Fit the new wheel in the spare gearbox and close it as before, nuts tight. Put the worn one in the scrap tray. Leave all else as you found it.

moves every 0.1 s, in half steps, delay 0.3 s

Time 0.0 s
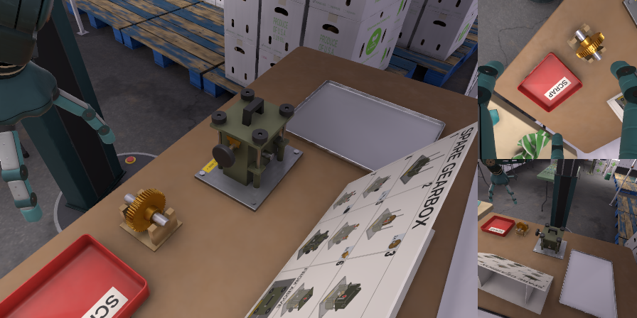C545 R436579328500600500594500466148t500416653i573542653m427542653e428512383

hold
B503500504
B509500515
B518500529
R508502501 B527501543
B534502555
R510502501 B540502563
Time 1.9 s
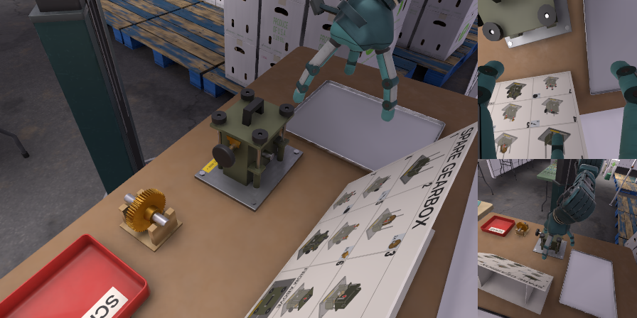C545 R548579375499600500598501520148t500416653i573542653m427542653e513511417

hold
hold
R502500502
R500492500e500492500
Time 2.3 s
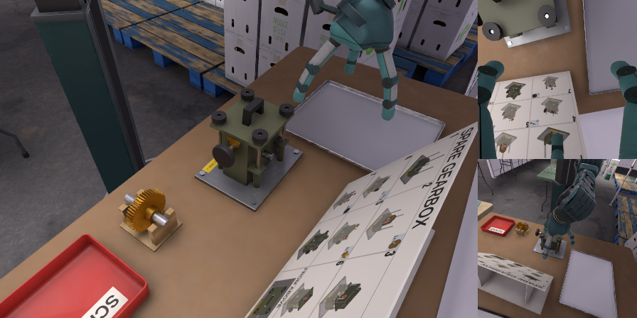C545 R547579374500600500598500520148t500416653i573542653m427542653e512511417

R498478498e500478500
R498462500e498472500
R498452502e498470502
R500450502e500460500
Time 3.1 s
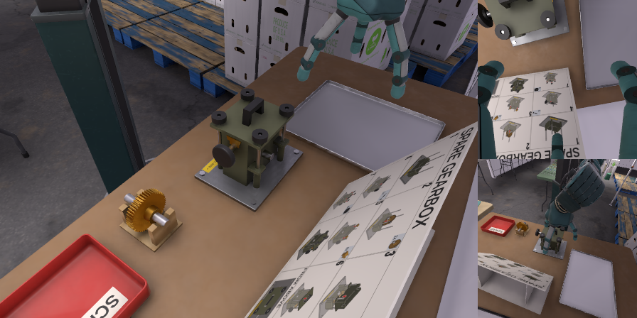C545 R547565374500600500598500520148t500416653i573542653m427542653e512500417

R498456500e500456500
R500460500e500458500
R500468502e502456500
R500482500e502462498
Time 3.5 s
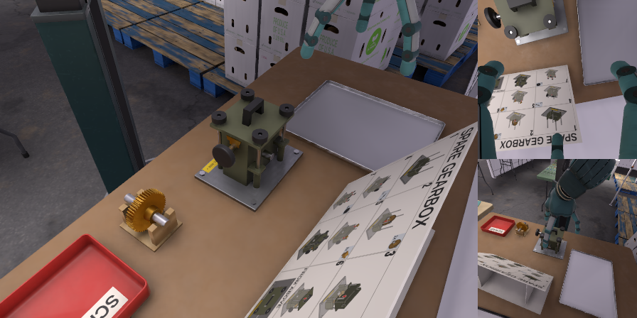C545 R547556374500600500598500520148t500416653i573542653m427542653e512490417

R500494500
hold
hold
hold
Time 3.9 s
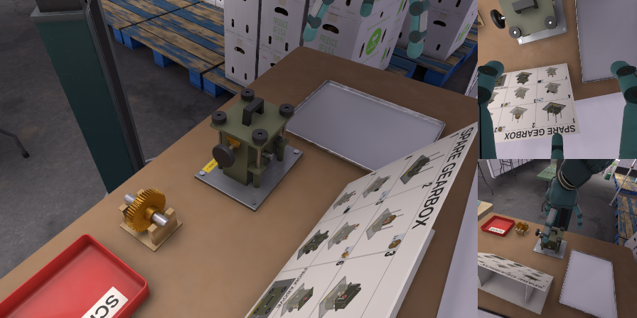C545 R547551374500600500598500520148t500416653i573542653m427542653e512484417

hold
hold
R500502498498502498500
R501504492496506496500
R503508486494510494500
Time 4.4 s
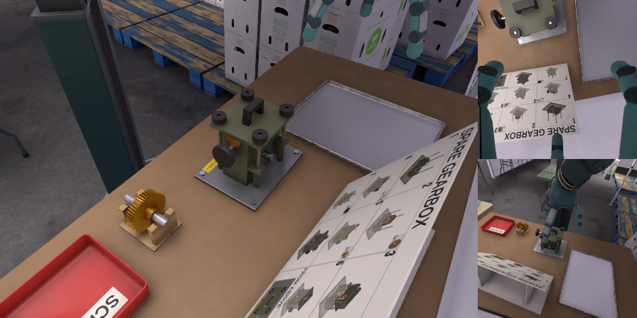C545 R547551374500600500598500520148t500416653i573542653m427542653e512484417

R504510480489514493500
R504514476485518491500
R504516472483522487500
R501516466483528485500
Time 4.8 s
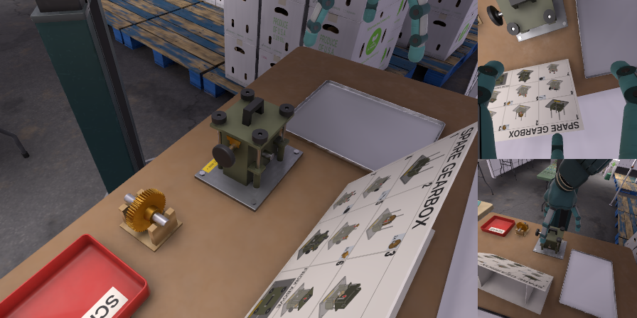C545 R548553371503600495599497513148t500416653i573542653m427542653e511485416

R499518460481532483500
R499518456477536482500
R494518454474540480500
R488516451474544478500
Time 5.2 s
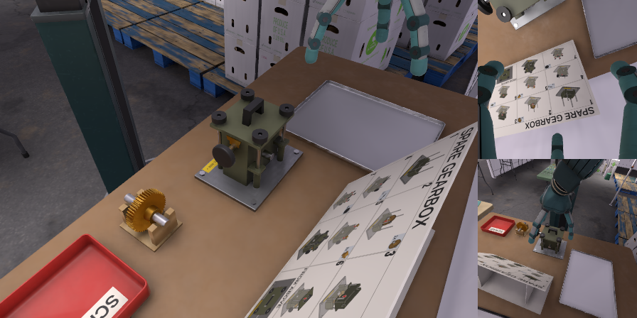C545 R548557363511597479599487493148t500416653i573542653m427542653e509491415

R482516451474548476500
R476512452474552474500
R466512452474554474500
R458512455474558472500
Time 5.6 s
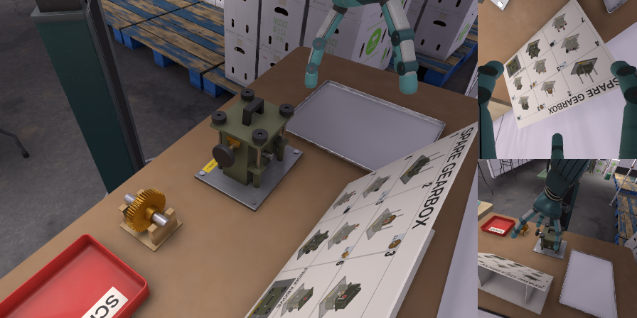C545 R546560352516588456588467466148t500416653i573542653m427542653e504500415

R451510462474562470500
R443508466476566470500
R434510475477568468500
R428510484479570466500
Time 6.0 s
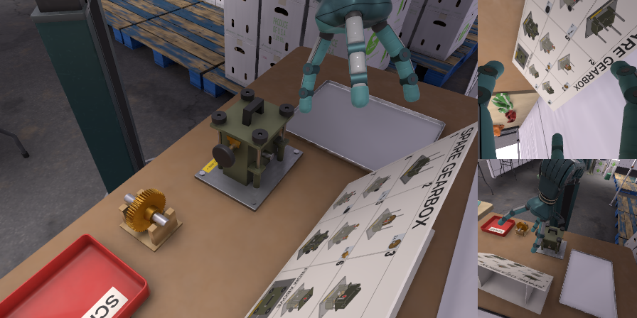C545 R537562341508575434557442442148t500416653i573542653m427542653e496511416

R423512494481572465500
R422514504483574465500
R421518514487574465500
R424520524489572465500
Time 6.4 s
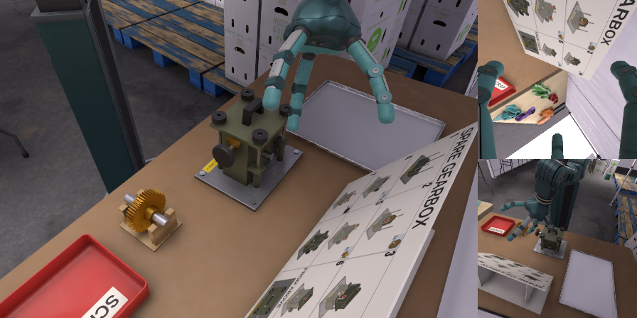C545 R521564337487564424505424435148t500416653i573542653m427542653e487522419

R426522534491572463500
R431524543493572462500
R438524549497570462500
R446524554499568462500
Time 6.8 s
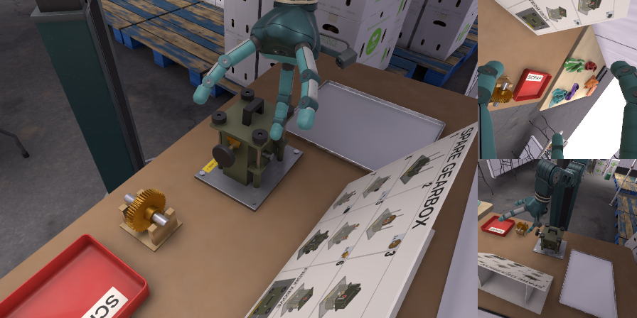C545 R504569342464565433451426455148t500416653i573542653m427542653e477531425

R456522556501566462500
R464522559503564462500
R473518560505560461500
R481516560507556463500
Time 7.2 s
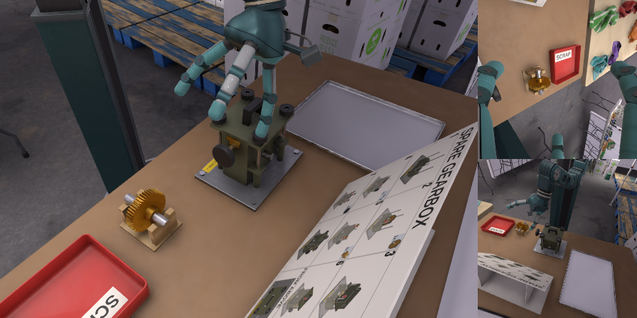C545 R491574354455577454416446492148t500416653i573542653m427542653e468539433

R486512557507552465500
R492508553507548467500
R498504550509544467500
R502502546510538469500
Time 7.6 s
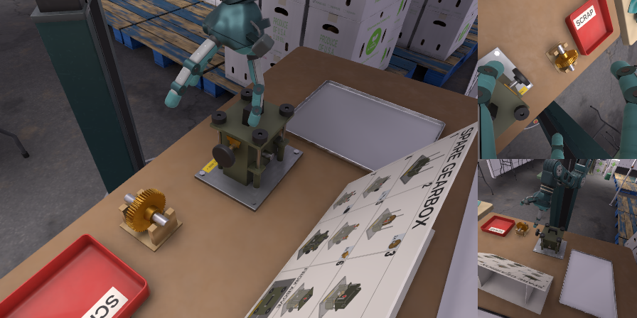C545 R487578368464590476409471528148t500416653i573542653m427542653e461544441

R503500542508534473500
R505496536508532475500
R506494532508528477500
R506494526507522481500
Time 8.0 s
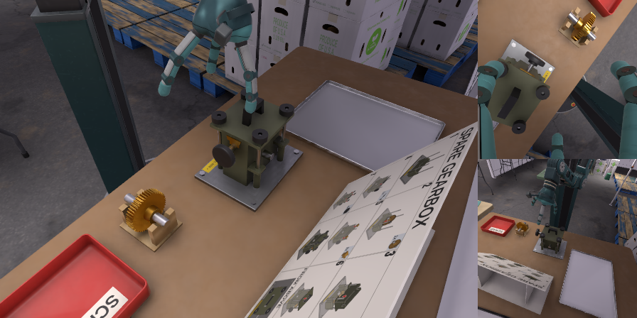C545 R487579379482598491417489554148t500416653i573542653m427542653e456546448

R506496522507516485500
R505496516505512488500
R503496510503510492500
R502498506502506496500
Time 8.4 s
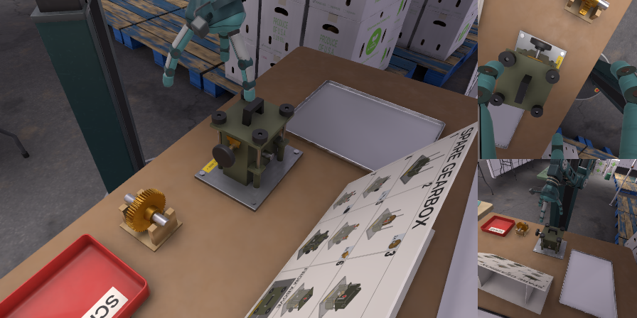C545 R489578385496600498427498568148t500416653i573542653m427542653e453548452

hold
hold
hold
R500508498500502500500t500505500i496498500m504498500
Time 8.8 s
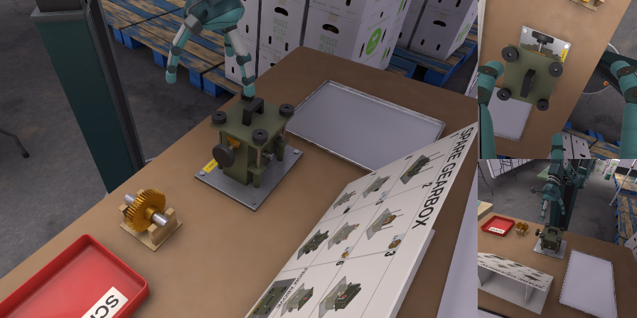C545 R490577387500600500430500571148t500416653i573542653m427542653e452548453

R498518498500504500500t500511500i491495500m509495500
R500522498500504500500t500511500i490494500m510494500
R500522498500504500500t500509500i491495500m509495500
R500522498t500506500i491495500m509495500
R502522496500504500500t500505500i491495500m509495500
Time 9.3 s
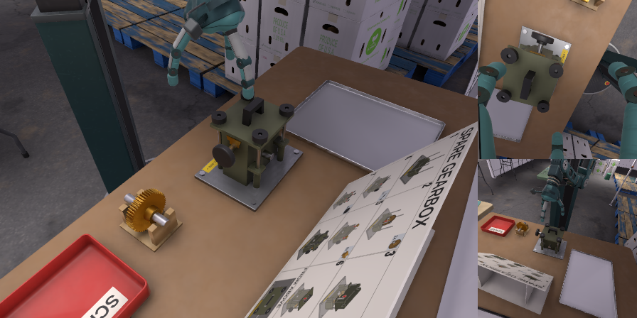C545 R490580386500600500431500573136t500424653i566538653m434538653e452548454

R502522496t500505500i491495500m509495500
R502522498500504500500t500507500i491495500m509495500
R502522498t500508500i490494500m510494500
R502522498500504500500t500508500i490494500m510494500
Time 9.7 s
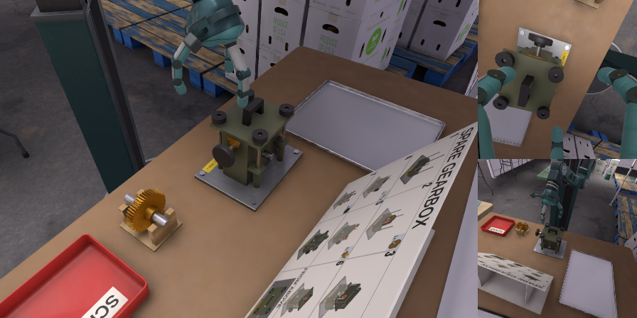C545 R490584385500600500433500575114t500432653i555532653m445532653e452548455

R500520496498504500500t500508500i490494500m510494500
R500520496498504500500t500508500i490494500m510494500
Rt500508500i490494500m510494500
R500504500t500508500i489494500m511494500
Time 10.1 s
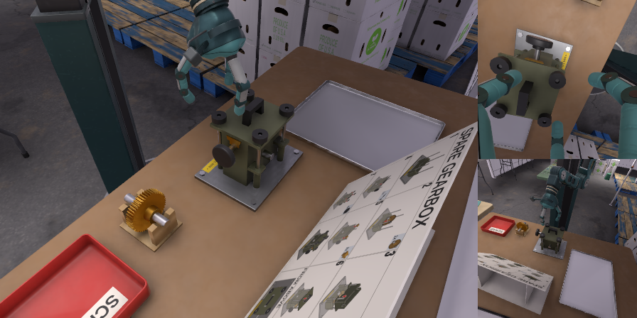C545 R490590385500600501436500577090t500442653i544525653m456525653e451548456

Rt500511500i490494500m510494500
Rt500512500i495497500m505497500
Rt500512500i496498500m504498500
Rt500502499i497498499m503498499
